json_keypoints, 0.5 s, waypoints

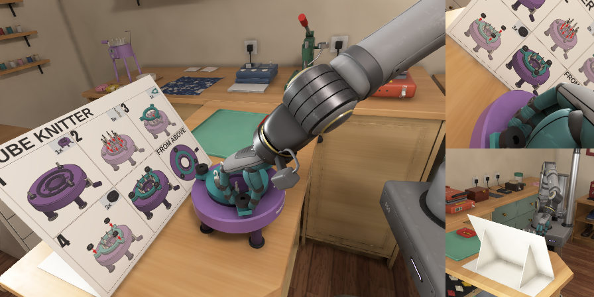R 484 130 122, 1 0 -100, 94 -35 1, 23, tips 13 21 105, 18 56 106, 3 58 106. Base. Camera 419 448 425, 23 -82 -52, -97 -20 -11
{"arm": {"points": [483.1, 130.1, 242.1, 463.7, 137.5, 122.0, 504.3, 122.4, 122.3], "thumb": [13.5, 21.2, 104.7], "index": [17.9, 56.5, 105.8], "middle": [3.0, 57.7, 105.8]}, "base": [0.0, 0.0, 0.000]}

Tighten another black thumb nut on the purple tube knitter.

{"arm": {"points": [482.6, 130.2, 242.0, 456.9, 139.7, 121.8, 510.0, 120.0, 122.2], "thumb": [12.8, 15.0, 104.6], "index": [18.0, 63.9, 105.4], "middle": [3.1, 63.9, 104.8]}, "base": [0.0, -0.1, 0.000]}
